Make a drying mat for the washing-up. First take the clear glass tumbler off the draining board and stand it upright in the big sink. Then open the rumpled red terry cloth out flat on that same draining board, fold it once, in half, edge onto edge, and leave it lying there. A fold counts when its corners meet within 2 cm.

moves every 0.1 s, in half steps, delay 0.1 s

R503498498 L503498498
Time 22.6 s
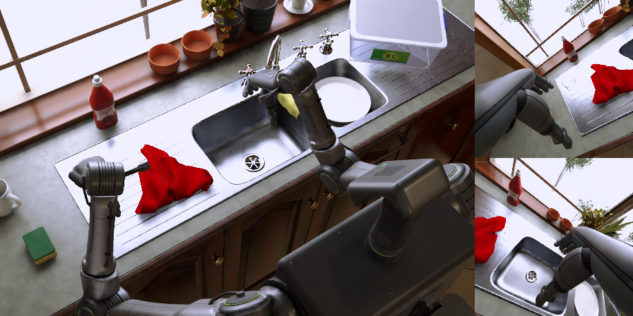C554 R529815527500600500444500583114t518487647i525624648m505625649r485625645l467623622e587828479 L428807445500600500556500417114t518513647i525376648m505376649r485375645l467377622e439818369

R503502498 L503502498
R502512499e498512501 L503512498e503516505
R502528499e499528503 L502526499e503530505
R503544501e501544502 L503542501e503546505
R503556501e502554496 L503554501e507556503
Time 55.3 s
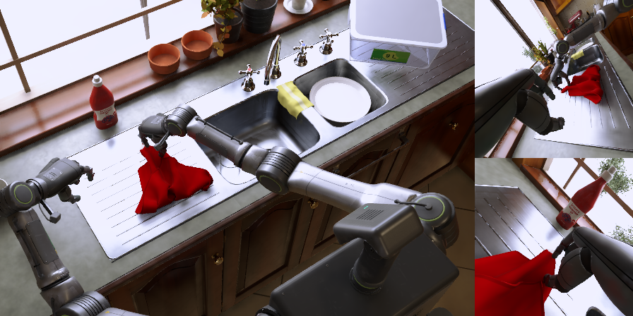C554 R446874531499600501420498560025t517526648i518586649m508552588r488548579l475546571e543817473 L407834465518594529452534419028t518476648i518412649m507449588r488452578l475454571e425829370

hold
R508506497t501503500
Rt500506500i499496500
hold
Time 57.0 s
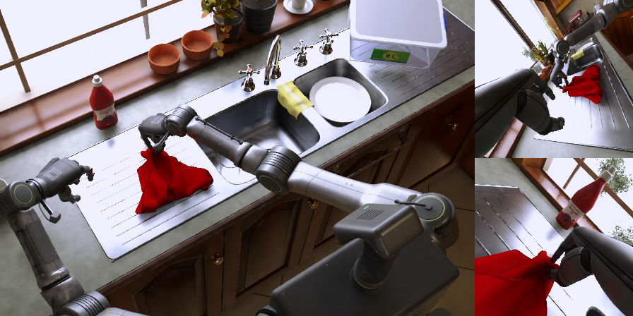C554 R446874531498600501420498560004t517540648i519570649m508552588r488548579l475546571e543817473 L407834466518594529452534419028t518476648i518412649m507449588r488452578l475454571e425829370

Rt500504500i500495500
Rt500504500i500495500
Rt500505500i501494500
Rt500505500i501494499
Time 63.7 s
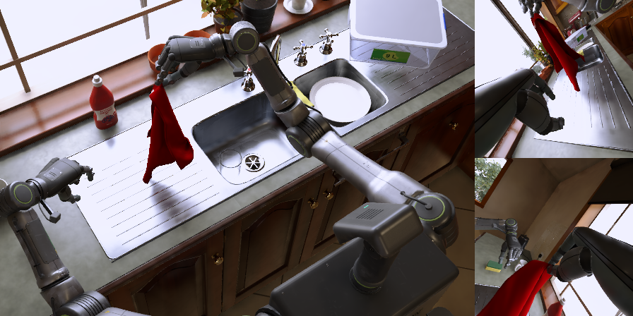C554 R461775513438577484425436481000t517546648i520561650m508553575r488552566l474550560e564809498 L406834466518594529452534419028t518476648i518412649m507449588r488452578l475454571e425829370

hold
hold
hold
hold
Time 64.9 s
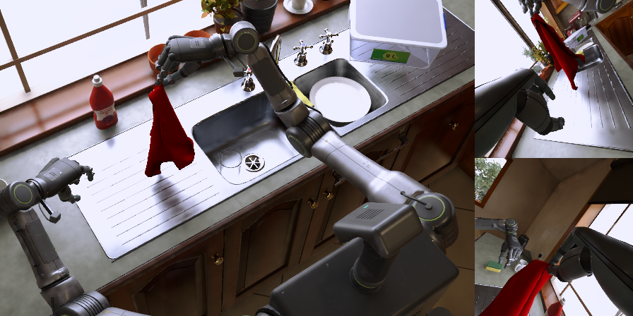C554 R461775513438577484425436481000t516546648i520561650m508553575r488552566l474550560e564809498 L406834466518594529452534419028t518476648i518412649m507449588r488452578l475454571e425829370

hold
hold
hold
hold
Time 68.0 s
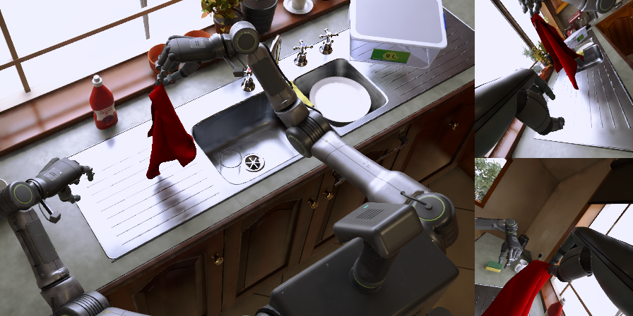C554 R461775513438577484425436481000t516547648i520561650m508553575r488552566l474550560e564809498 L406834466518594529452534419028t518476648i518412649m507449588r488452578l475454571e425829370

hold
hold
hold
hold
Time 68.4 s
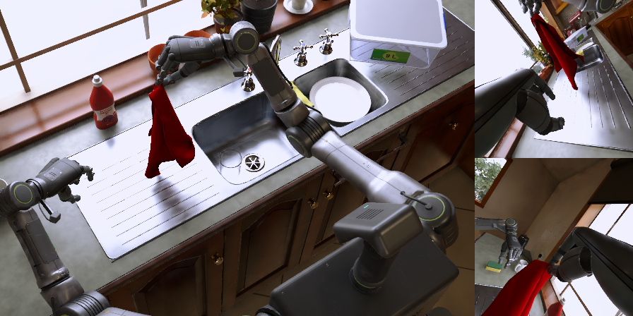C554 R461775513438577484425436481000t516546648i520561650m508553575r488552566l474550560e564809498 L406834466518594529452534419028t518476648i518412649m507449588r488452578l475454571e425829370

hold
hold
hold
hold
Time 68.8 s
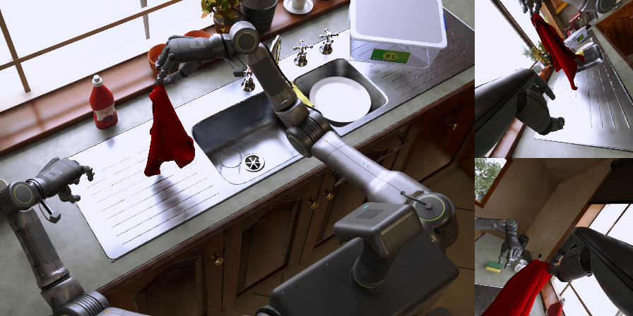C554 R461775513438577484425436481000t516547648i520561650m508553575r488552566l474550560e564809498 L406834466518594529452534419028t518476648i518412649m507449588r488452578l475454571e425829370

hold
hold
hold
hold
hold
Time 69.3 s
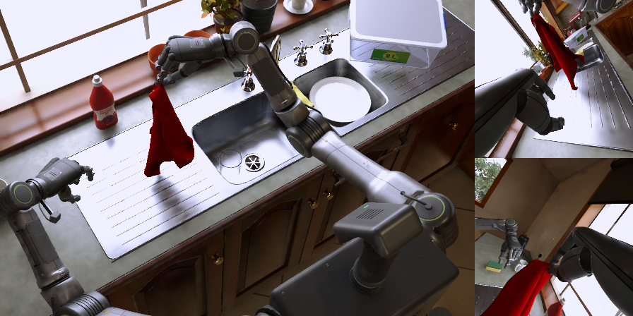C554 R461775513438577484425436481000t516547648i520561650m508553575r488552566l474550560e564809498 L406834466518594529452534419028t518476648i518412649m507449588r488452578l475454571e425829370

hold
hold
hold
hold
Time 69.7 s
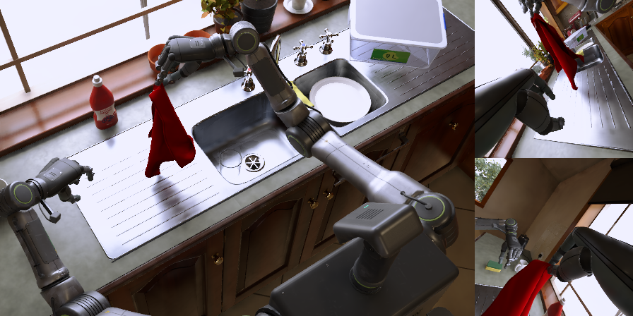C554 R461775513438577484425436481000t516547648i520561650m508553575r488552566l474550560e564809498 L406834466518594529452534419028t518476648i518412649m507449588r488452578l475454571e425829370

hold
L517496501501492490500t500499500
L532496501500484481500
L545496499500476471500t500493499i500505499m500500499r500500499l500500499
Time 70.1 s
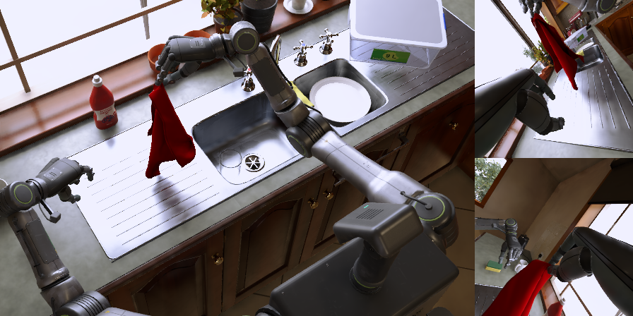C554 R461775513438577484425436481000t516547648i520561650m508553575r488552566l474550560e564809498 L407834466519594529453535419028t518476648i518412649m507449588r488452578l475454571e425829370

L549498499501474468500t500498500i500501500m500499500r500500501l500500499
L552498499501472466500t500498500i500501500r500500501
L553498501503472465500t501492499i501507499m500500498r500500498l500500498
L553498501502472463500t500501500i499499500m500500501r499500500l500500501
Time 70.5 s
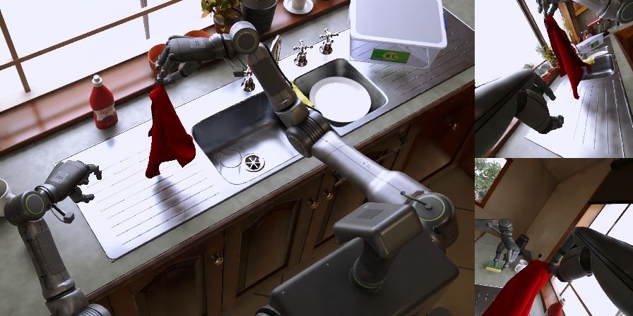C554 R461775513438577484426436481000t516546648i520561650m508553575r488552566l474550560e564809498 L415834466531589533473542413024t518473648i518413649m507448588r488452579l475454570e426836364

L553498501502472463500i499499500l500500501
L553500501500472464500i499497501r500500501
L553500501501472466500t500503500
L553500504501472466500
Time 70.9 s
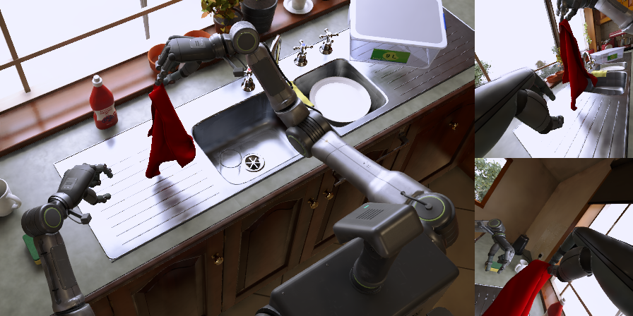C554 R461775513438577484425436481000t516547648i520561649m508553575r488552566l474550560e564809498 L424833467543581541498546411024t518473648i518414649m507448588r488452579l474454571e430844357

L551500505503472465500
L551502505503472465500
L551504505502472463500
L556504509500472464500
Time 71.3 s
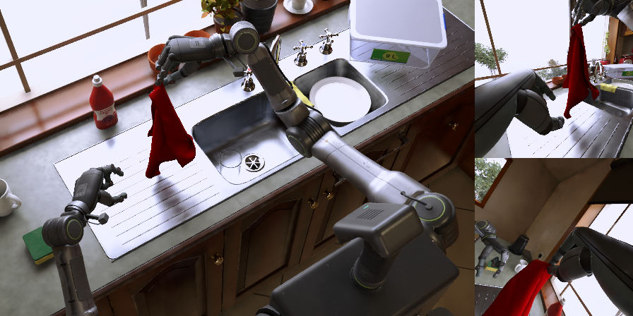C554 R461775513438577484426436481000t516547648i520561649m508553575r488552566l474550560e564809498 L433833469551570550523545414026t518474648i518414649m507448589r488452579l474454571e435853352

L563506512501472466500
L568506516501472466500
L567508518501472466500
L565510520501472466500
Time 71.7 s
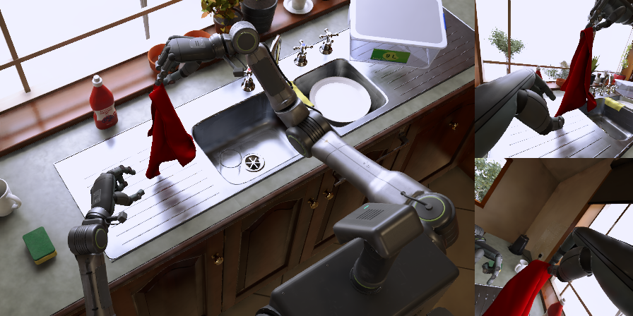C554 R461775513438577484425436481000t516547648i520561649m508553575r488552566l474550560e564809498 L443834471556558560547538420026t518475648i518414649m507448589r488452579l474454571e444863351

L564512521501472466500
L563512523501472466500
L563512523501472466500
L557510522503474467500
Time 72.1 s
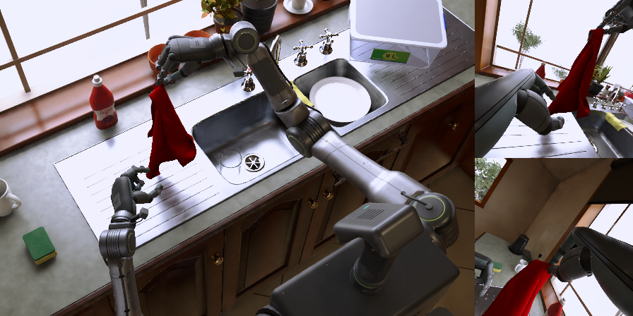C554 R461775513438577484425436481000t516546648i520561649m508553575r488552566l474550560e564809498 L454836476555545570567526430026t518475648i518414649m507448589r488452579l474454571e459874356

L550508518500478471500
L534504511500486481500
hold
hold
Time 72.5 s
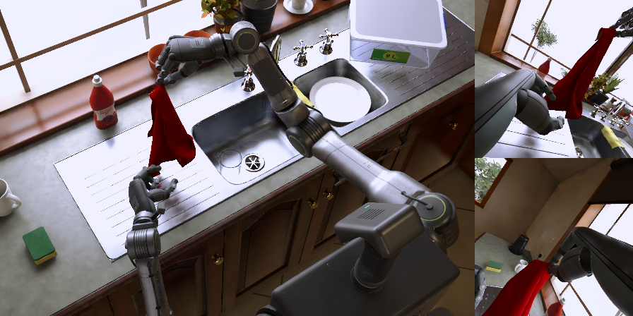C554 R461775513438577484426436481000t516546648i520561649m508553575r488552566l474550560e564809498 L462837480552535578579514441026t518475648i518414649m507448589r488452579l474454571e476882363

hold
L502498499
hold
hold
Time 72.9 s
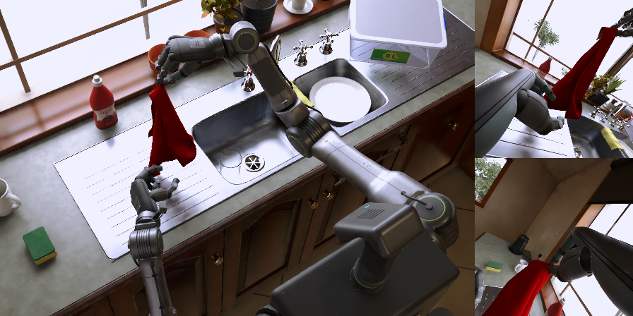C554 R461775513438577484426436481000t516546648i520561649m508553575r488552566l474550560e564809498 L463838480552535578580513441026t518475648i518414649m507448589r488452579l474454571e477883363

hold
hold
hold
hold
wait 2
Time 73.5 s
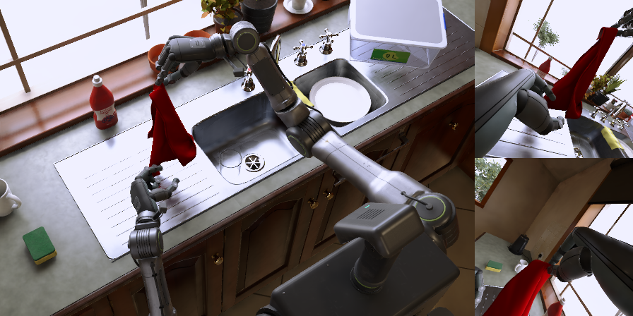C554 R461775513438577484426436481000t516546648i520561649m508553575r488552566l474550560e564809498 L463838480552535578580513441026t518475648i518414649m507448589r488452579l474454571e477882363

hold
hold
hold
hold
hold
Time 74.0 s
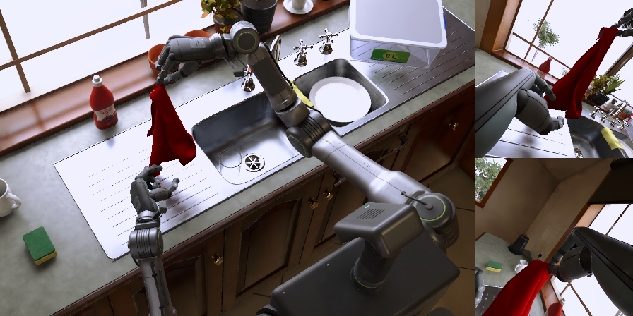C554 R461775513438577484426436481000t516547648i520561649m508553575r488552566l474550560e564809498 L463838480552535578580513441026t518475648i518414649m507448589r488452579l474454571e477882363

hold
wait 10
L509506521503508493500t500502500i500499500
L514514543506516487500
L519520559508522483500
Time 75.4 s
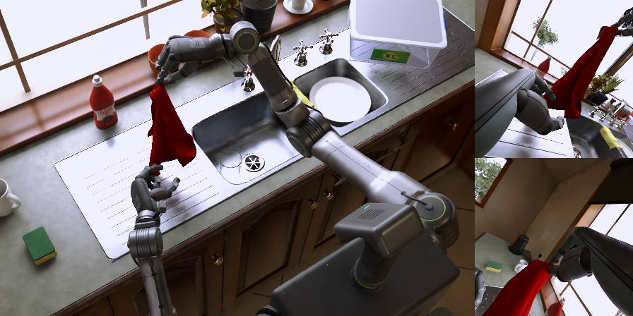C554 R461775513438577484426436481000t516547648i520561649m508553575r488552566l474550560e564809498 L463838482555533577578512439027t518475648i518413649m507448589r488452579l474454571e477882364

L525520560508520483500
L531518554504514488500
R505496497 L535516546
L538510540
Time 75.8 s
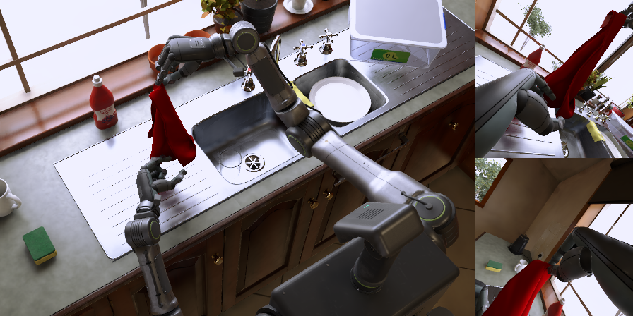C554 R461775513438577484425436481000t516547648i520561649m508553575r488552566l474550560e564809498 L468842492566525571572507431028t518476648i518412649m507448589r488452579l474454571e479881370

L535510532
L524506522
hold
hold
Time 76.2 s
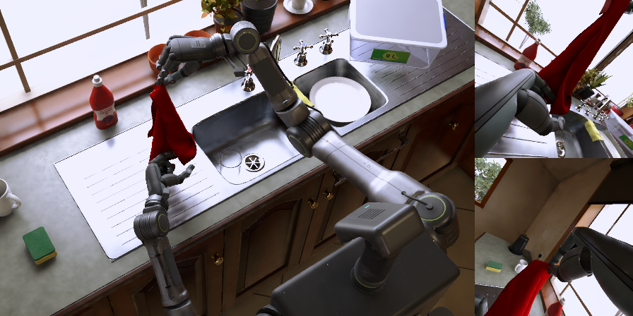C554 R461775513438577484426436481000t516547648i520561649m508553575r488552566l474550560e564809498 L473844498566524571572507431028t518476648i518412649m507448589r488452579l474454571e486882376

hold
hold
hold
hold
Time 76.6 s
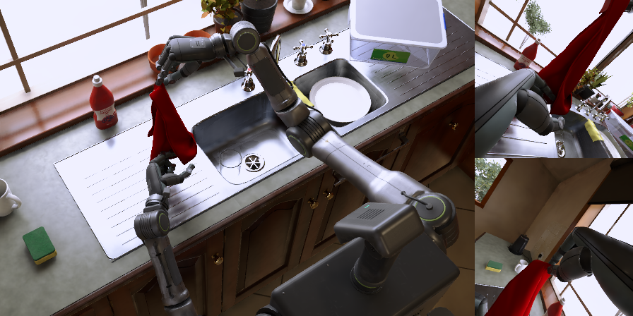C554 R461775513438577484426436481000t516547648i520561649m508553575r488552566l474550560e564809498 L473844498566525571572507431028t518476648i518412649m507448589r488452579l474454571e486882377

hold
hold
hold
hold
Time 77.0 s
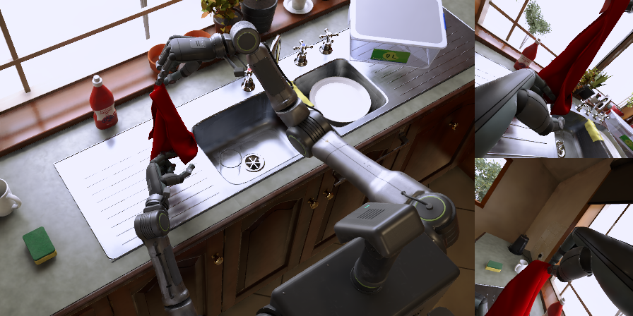C554 R461775513438577484426436481000t516547648i520561649m508553575r488552566l474550560e564809498 L473844498566525571572507431028t518476648i518412649m507448589r488452579l474454571e486882377

hold
hold
L507498503t500499500i500502500
L509500506t500495500i500505500
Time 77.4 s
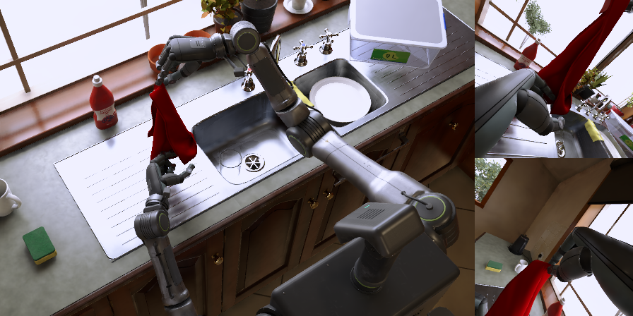C554 R461775513438577484426436481000t516547648i520561649m508553575r488552566l474550560e564809498 L473844498566525571572507431028t518476648i518412649m507448589r488452579l474454571e486882377

L509500506i500505500
Lt500496500i500506500
L504498499t500497500i500506500
Lt500497500i500506499
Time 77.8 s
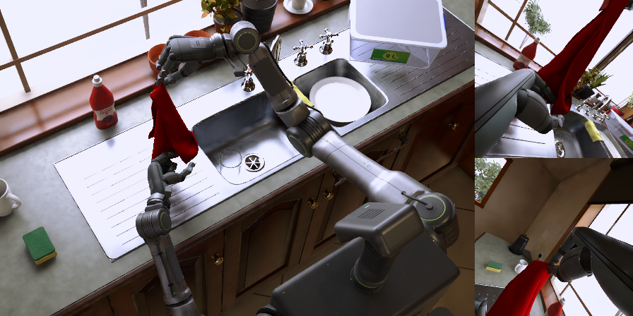C554 R461775513438577484426436481000t516547648i520561649m508553575r488552566l474550560e564809498 L474844499566525571572507431020t518471648i518418650m507448589r488452579l474454571e487882377

Lt500497500i500506500
Lt500496500i500505500
Lt500496500i500504500
Lt500496500i500506500
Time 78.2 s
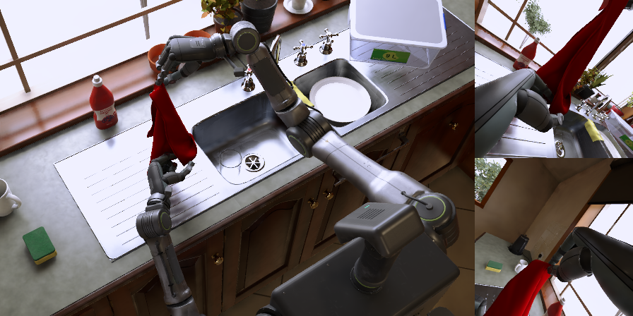C554 R461775513438577484426436481000t516547648i520561649m508553575r488552566l474550560e564809498 L474844499566525571572507431013t518467648i519425649m507448589r488452579l474454571e487882378

Lt500496500i500505500
Lt500496500i500505500
Lt500496500i501506500
Lt500496500i501505500
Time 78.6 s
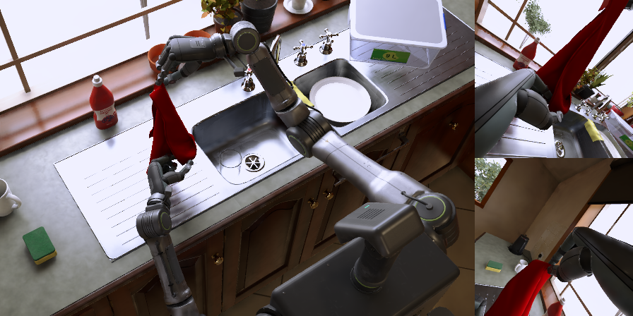C554 R461775513438577484426436481000t516547648i520561649m508553575r488552566l474550560e564809498 L474844499566525571572507431005t518462648i519431650m507448589r488452579l474454571e488882378

Lt500496500i501506500
Lt499496500i500506499
Lt499496500i500506499
Lt500496500i501505499
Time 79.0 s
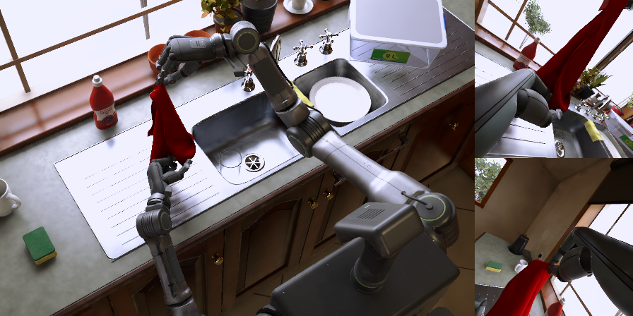C554 R461775513438577484426436481000t516547648i520561649m508553575r488552566l474550560e564809498 L474844499566525571572507431000t518458648i520439649m507448589r488452579l474454571e488882378

Lt500495500
Lt500494500
Lt500497499i500502499
Lt501483494i502516493m500500498r500500498l501500499
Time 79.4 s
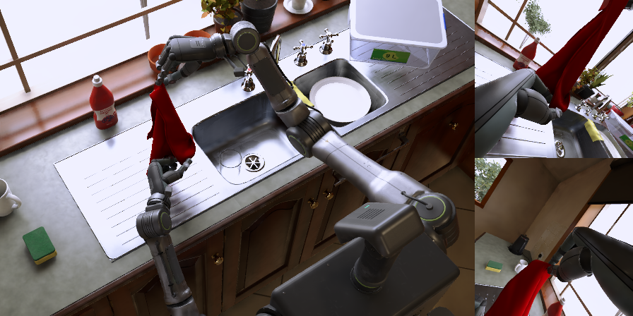C554 R461775513438577484426436481000t516547648i520561649m508553575r488552566l474550560e564809498 L474844499566525571572507431000t518456649i520439649m507448589r488452579l474454571e488882378

Lt503470487i505530485m500500496r500500496l501500497
Lt505458480i508538478
Lm500500496r500500496l501499497
Lm500500496r500500497l501499497
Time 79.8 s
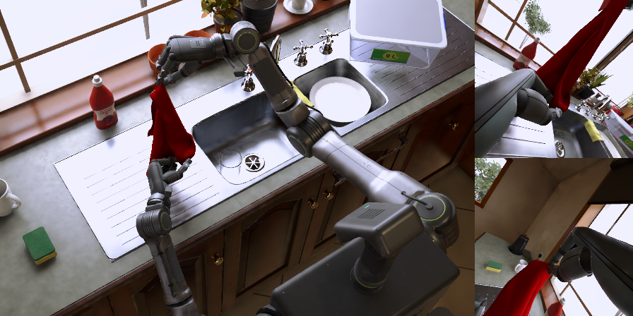C554 R461775513438577484426436481000t516546648i520561649m508553575r488552566l474550560e564809498 L474844499566525571572507431000t518456648i520441649m507448585r488453575l475453568e488882378

Lr500500497l501499497
Lm500500496r500499497l500500497
Lr500499497l500500497
Lm501500496r500499497
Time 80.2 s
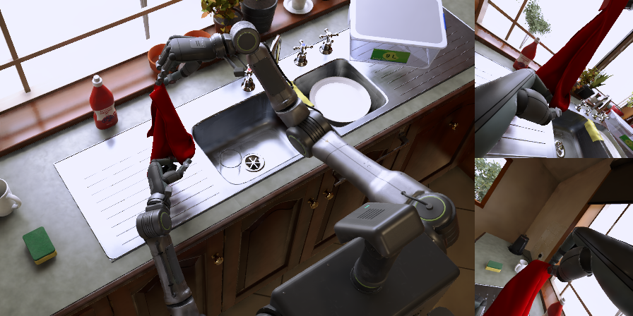C554 R461775513438577484426436481000t516547648i520561649m508553575r488552566l474550560e564809498 L474844499566525571572507431000t518456648i520441649m507448580r489452571l475452564e488882378

Lm501500497r500499497l500499498
Lm500499497
Lm500499498r499499498l500499499
Lm500499498r499498499l500499499
Ll500499499
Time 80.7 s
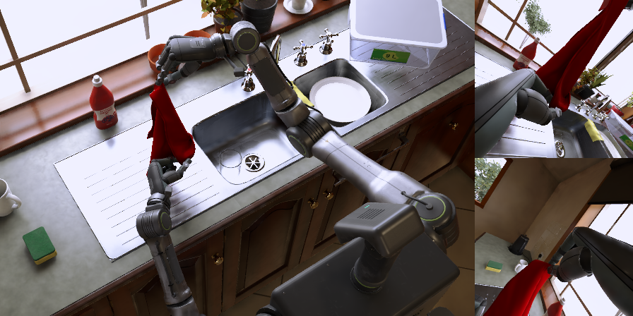C554 R461775513438577484426436481000t516547648i520561649m508553575r488552566l474550560e564809498 L474844499566525571572507431000t518456648i520441649m508447576r488451568l474451561e488882378

Lr500498499
hold
hold
R509500492 L493482486504506509500
R518504484500498500500 L484466472506512517500
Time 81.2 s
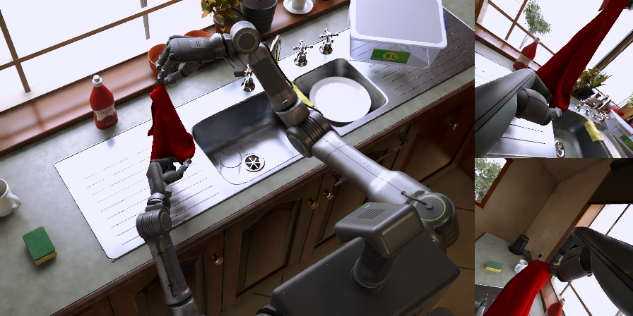C554 R461775513438577484426436481000t516547648i520561649m508553575r488552566l474550560e564809498 L474844499566525571572507431000t518456648i520441649m508447574r488449567l474450561e488882378

R525506476502496499500 L475448459510518527500
R529508471 L471440452512522530500
R531508470501494497500 L469436449515524533500
R532510472 L469434449513524535500
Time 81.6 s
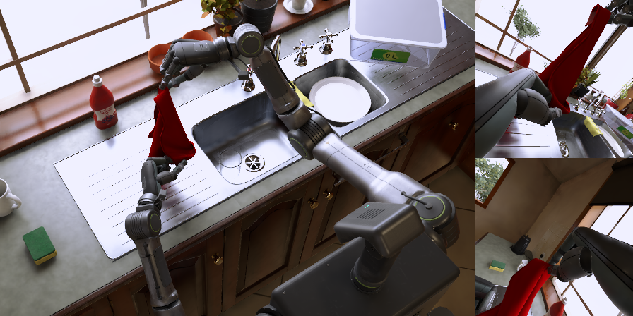C554 R464776510438577484426436480000t516547648i520561649m508553575r488552566l474550560e565812498 L470837493568530567564520426000t518456648i520441649m508447574r488449567l474450560e476879374

R532508472501494497500 L469434449513526535500
R533510474 L471434448513526535500
R534508471501494497500 L471436448513526535500
R534510471501494497500 L472436449515524533500
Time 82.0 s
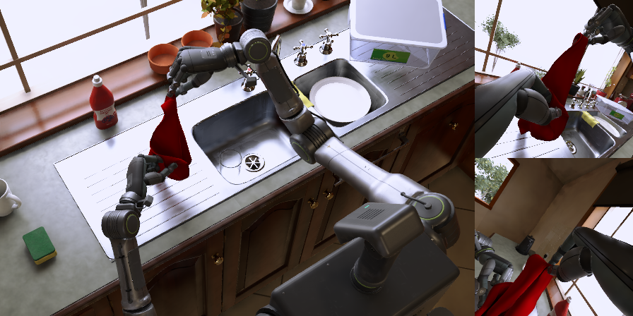C554 R470778505440578483425437478000t516546648i520561649m508553575r488552566l474550560e567817498 L465827483570540559546537419000t518456648i520441649m508447574r488449567l474450560e458870368

R534510471501494497500 L472438449515524533500
R535512470501494497500 L474440450513524535500
R535512470499494498500 L476442449513524535500
R536514472499494498500 L479444449512526533500
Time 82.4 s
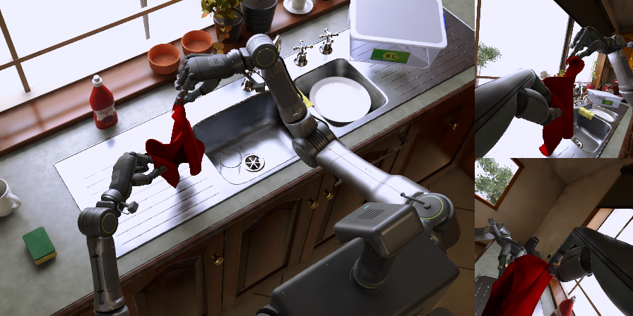C554 R475781500441579482425439475000t516547648i520561649m508553575r488552566l474550560e570821498 L459817474568551552525552418000t518456648i520441649m508447574r488449567l474450560e443859362

R538516470501494497500 L478446448512526533500
R540518467 L479446447512524533500
R546522461501494497500 L477446439513524535500
R550524456 L477444432513524535500
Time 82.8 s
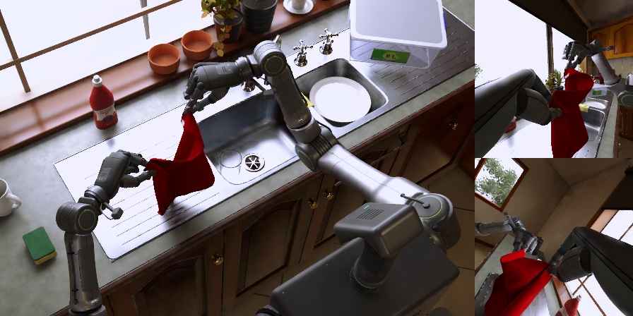C554 R481784495443580480425440473000t516546648i520561649m508553575r488552566l474550560e572826497 L455808465564561546501560420000t518456648i520441649m508447574r488449567l474450560e432847357

R555528452501494497500 L477444429513526535500
R557532451501494497500 L479448428512526533500
R558536450501494497500 L482454428512526533500
R558538450501494497500 L484460427512524533500
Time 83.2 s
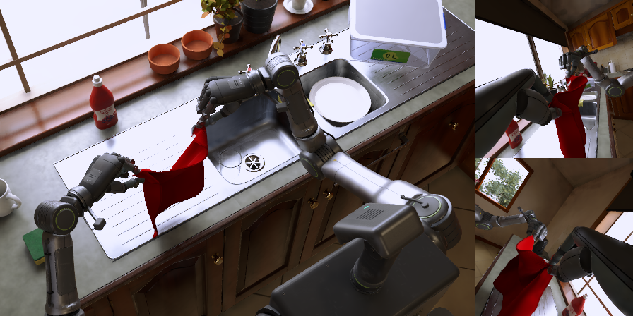C554 R490789487444580479425441470000t516546648i520561649m508553575r488552566l474550560e576834496 L450799452557570543476564427000t518455648i520441649m508447574r488449567l474450560e422833349

R558536450499494498500 L486462428513524535500
R557534451499494498500 L486462428512524533500
R553532456501494497500 L487464437510522529500
R544528464 L491470449508518523500
